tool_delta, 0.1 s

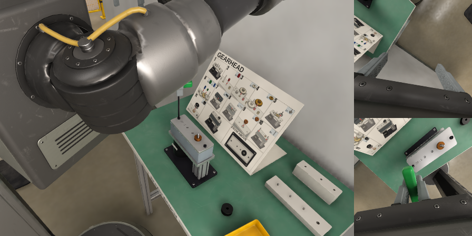R 6 448 614, 1 100 0, 14 0 -99, 17. L -178 298 927, 0 100 0, -83 0 55, 110. Base. Camera 1554, 0 68 73, 100 0 0

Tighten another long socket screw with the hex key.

R500500500500500489483 L500500500
